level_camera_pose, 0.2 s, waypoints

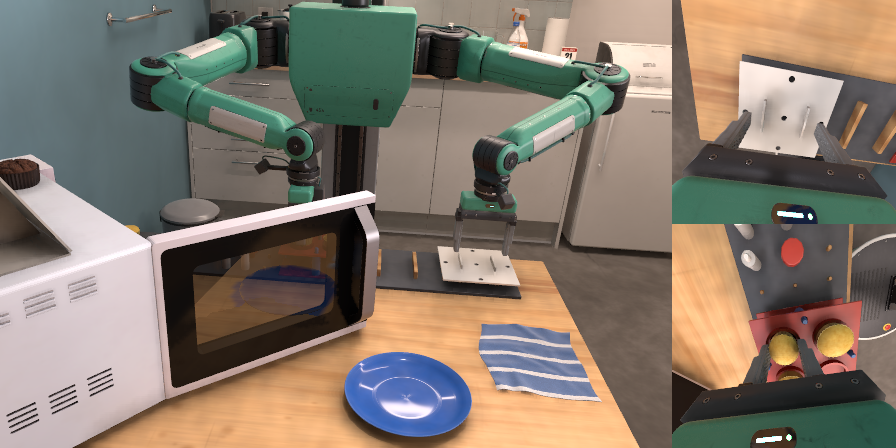R -51 546 1168, 0 100 0, 8 0 100, 41. L 338 558 1163, -1 100 -1, -100 -1 8, 94. Base. Camera 634, 2 41 91, 100 -4 0
R487637542500600500508500600041 L585639541499600499400499508094 B500500500

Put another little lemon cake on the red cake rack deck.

R487636542500600500508500600054
